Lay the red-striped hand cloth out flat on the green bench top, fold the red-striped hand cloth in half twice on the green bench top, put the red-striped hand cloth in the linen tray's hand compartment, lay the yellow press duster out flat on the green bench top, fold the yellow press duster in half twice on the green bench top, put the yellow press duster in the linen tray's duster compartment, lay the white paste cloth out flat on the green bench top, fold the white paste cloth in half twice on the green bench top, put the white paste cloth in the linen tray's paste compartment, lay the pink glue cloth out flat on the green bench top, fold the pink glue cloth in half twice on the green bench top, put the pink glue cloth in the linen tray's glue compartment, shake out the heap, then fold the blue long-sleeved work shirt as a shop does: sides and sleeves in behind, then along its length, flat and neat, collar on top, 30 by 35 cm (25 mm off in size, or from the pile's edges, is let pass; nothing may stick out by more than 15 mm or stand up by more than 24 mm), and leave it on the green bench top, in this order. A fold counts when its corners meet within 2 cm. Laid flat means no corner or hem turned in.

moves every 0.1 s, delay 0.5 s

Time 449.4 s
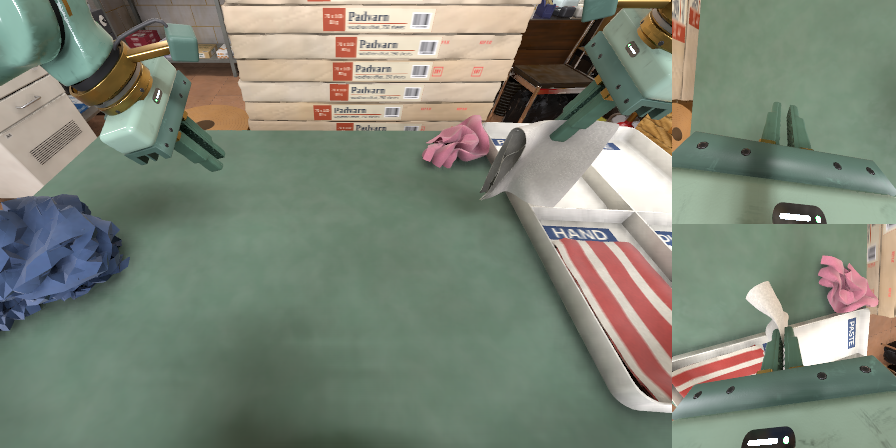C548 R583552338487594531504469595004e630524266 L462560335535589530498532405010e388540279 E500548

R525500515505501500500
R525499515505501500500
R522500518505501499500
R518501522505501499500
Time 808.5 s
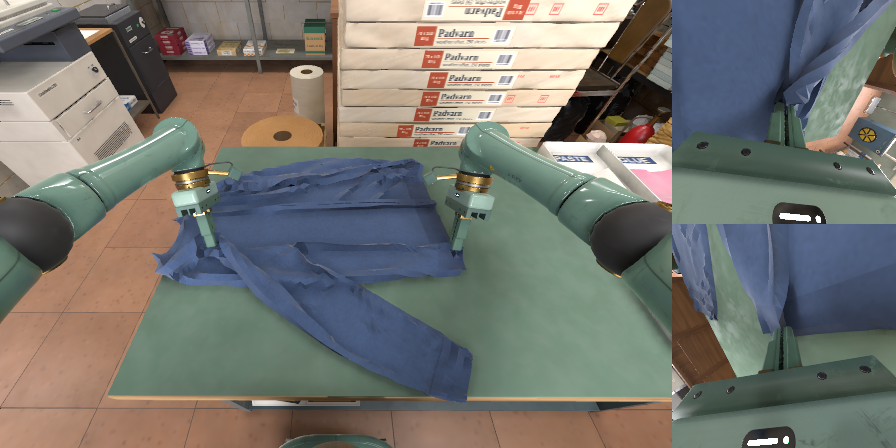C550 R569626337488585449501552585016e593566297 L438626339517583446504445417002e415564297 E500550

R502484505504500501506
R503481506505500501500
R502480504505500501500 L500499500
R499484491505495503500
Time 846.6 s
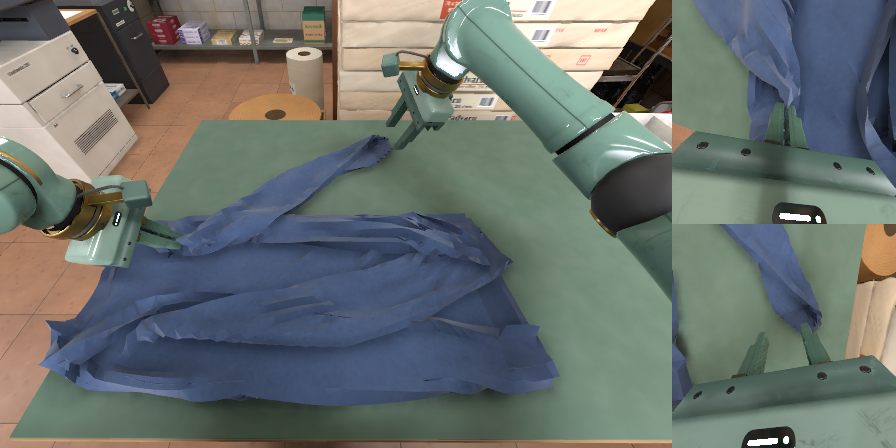C550 R534580374470591530477463590045e587552300 L439592318528590534492537407004e370549249 E500550

R499503511498519506500
R500503511498518506500
R500503511499518505500
R499504510499519505500
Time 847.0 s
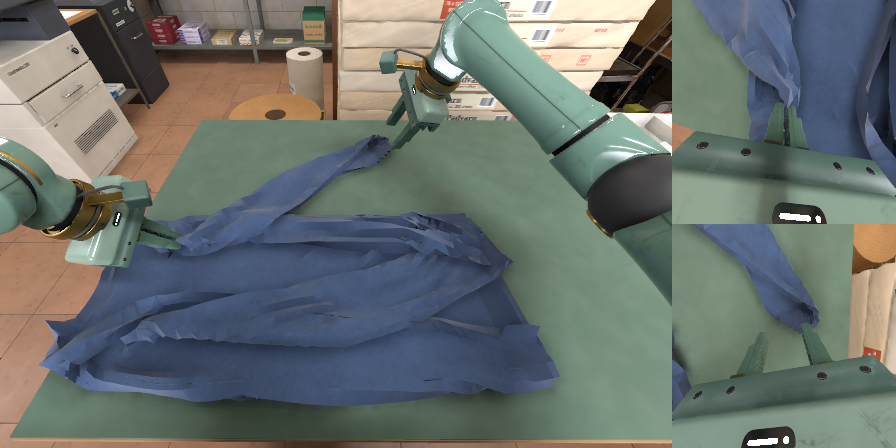C550 R534581377470590533491463592048e586552300 L439592318528590534492537407004e370549249 E500550

R499504510499518506500
R500504510498518506500
R500504510498518506503
R499503510499519505500
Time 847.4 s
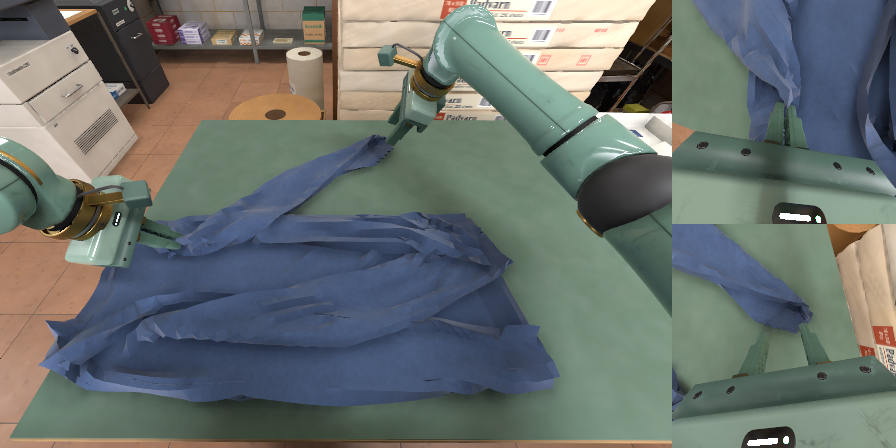C550 R534583382473588539520466592043e583552300 L439592318528590534492537407004e370549249 E500550

R500502510499519505496
R499502510499518506500
R499504508499516507500
R499507507499514508500
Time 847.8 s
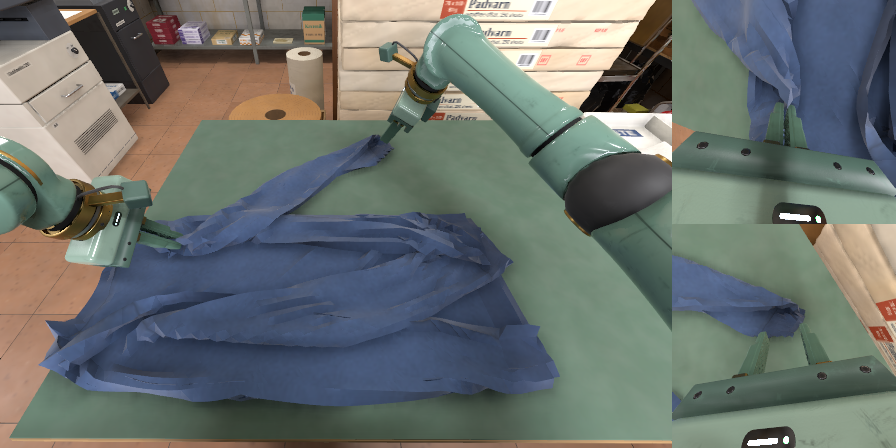C550 R533585387476587543547472584043e580552301 L439592318528590534492537407004e370549249 E500550

R500509507499513508500
R500509507499513508500
R498508507499513508500
R499508507499513508500
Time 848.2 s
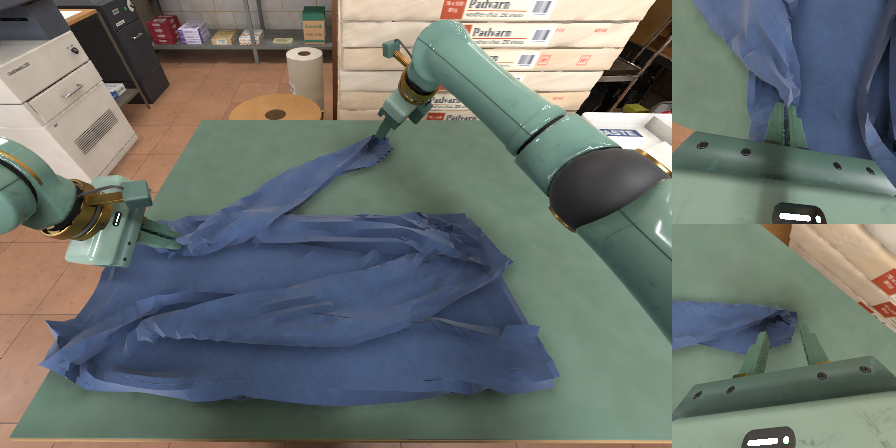C550 R533586391481586547570478568043e576551302 L439592318528590534492537407004e370549249 E500550

R499508507499512508500
R499508507499512507500
R499509504499508504500
R500510500
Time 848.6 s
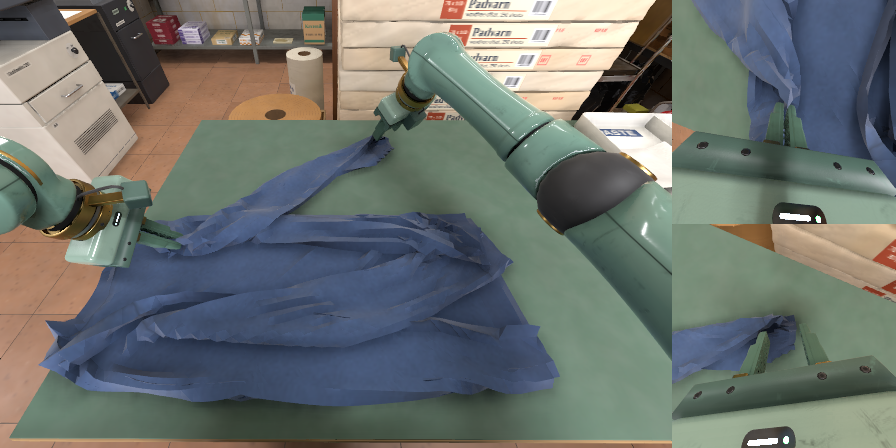C550 R532590395480585549586490551043e572553302 L439592318528590534492537407004e370549249 E500550

R501511499
R501510499
R500506499
hold
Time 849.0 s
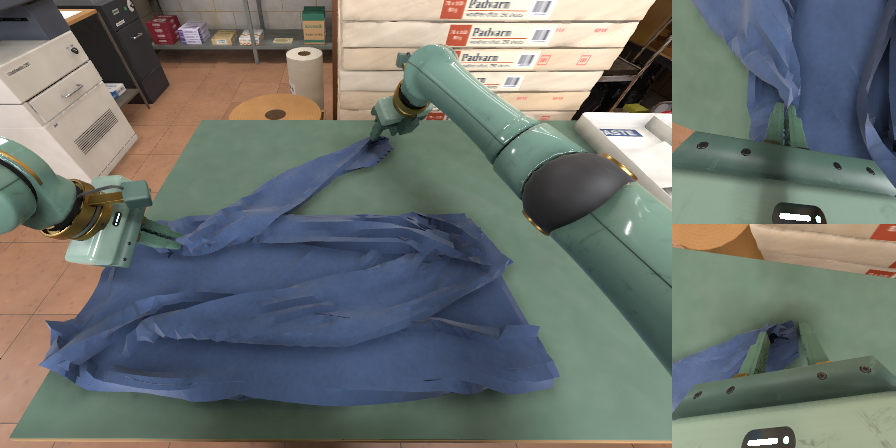C550 R532594398480584551593499537043e569553302 L439592318528590534492537407004e370549249 E500550

hold
R500502500500500500492
hold
hold
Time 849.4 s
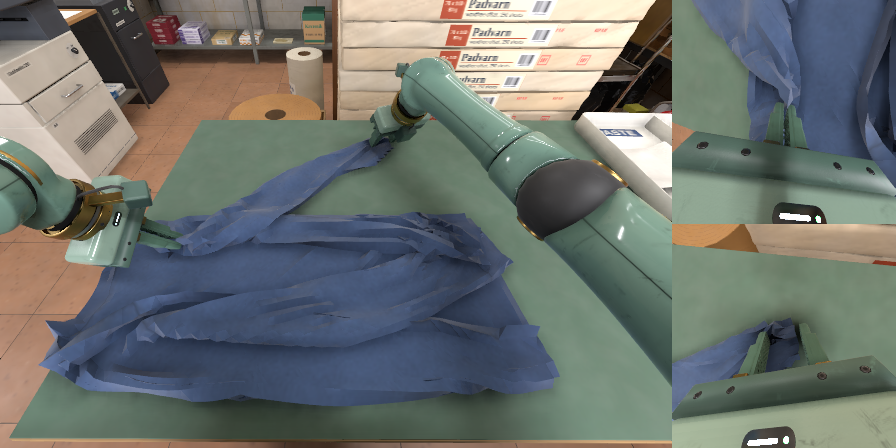C550 R532598398480584551593500536042e568555302 L439592318528590534492537407004e370549249 E500550

R501502499
R501502499500500500492
hold
hold
R501502500499500499492
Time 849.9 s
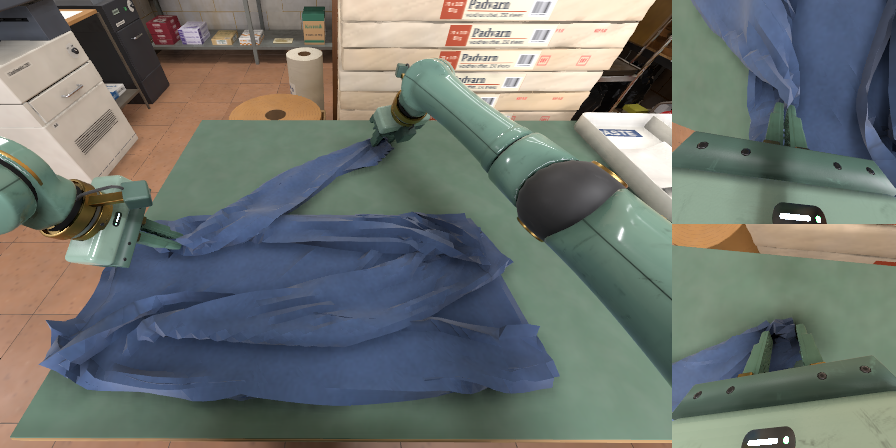C550 R532598398480583551593500536034e568555302 L439592318528590534492537407004e370549249 E500550

hold
hold
hold
R501502499500500499493
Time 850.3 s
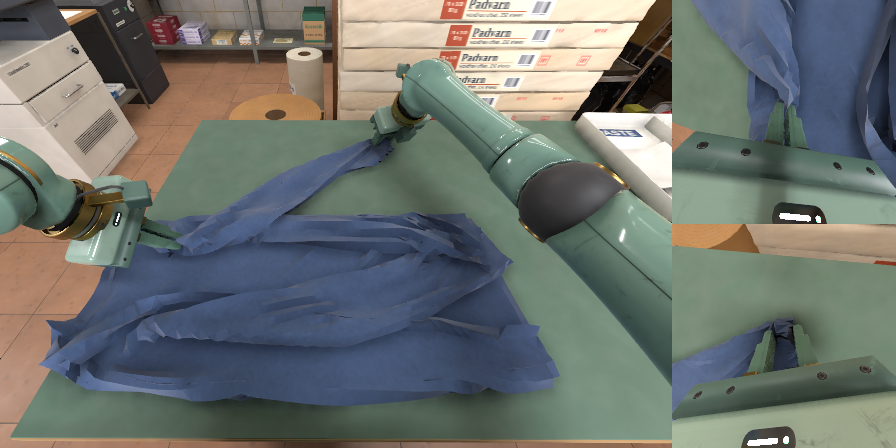C550 R532598398480583552593500536027e569556302 L439592318528590534492537407004e370549249 E500550

hold
R501502500500500500500
hold
R501502499500500500495
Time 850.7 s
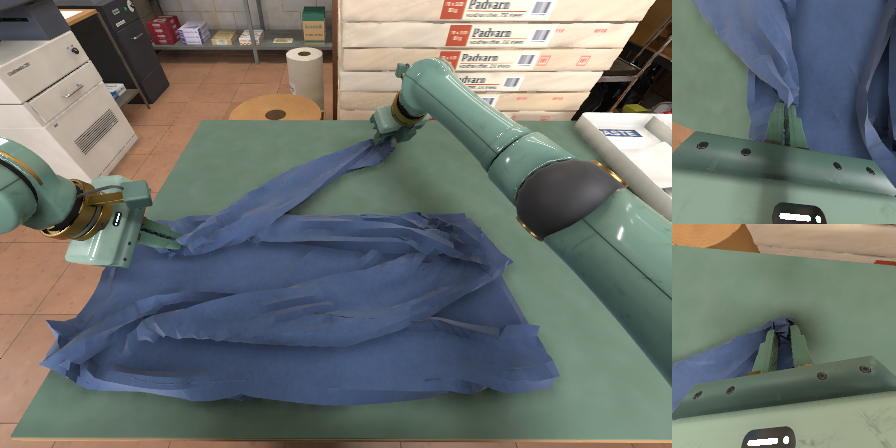C550 R532598398480584551593500536019e568555302 L439592318528590534492537407004e370549249 E500550

hold
hold
hold
R501502499499500499495
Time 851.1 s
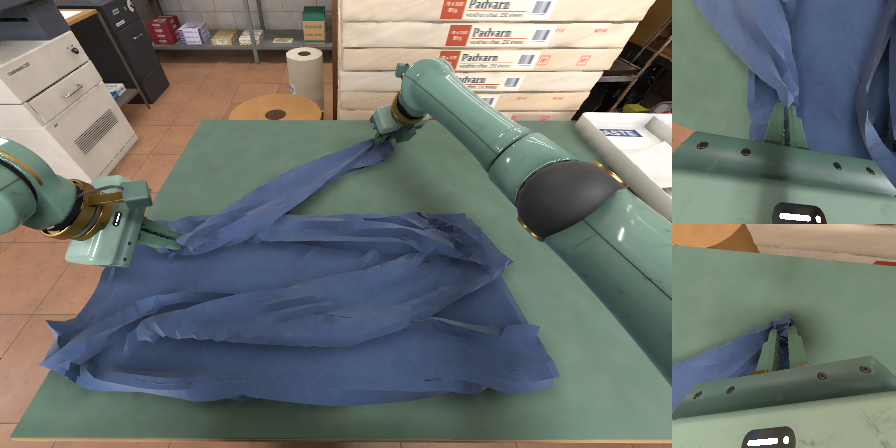C550 R532598398480583551593500536012e568555302 L439592318528590534492537407004e370549249 E500550

R501501500
hold
hold
hold
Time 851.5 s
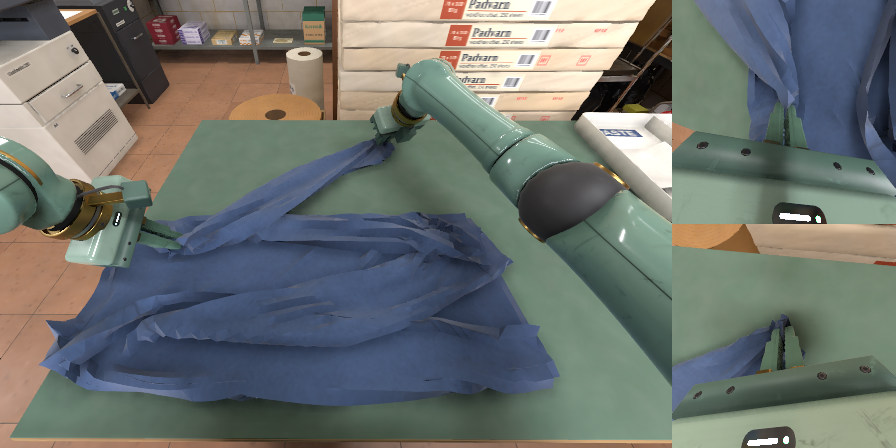C550 R532598398480583552593500536005e569556302 L439592318528590534492537407004e370549249 E500550

hold
R501500499500499500500
R504492495500495501500
R508483490500490502500
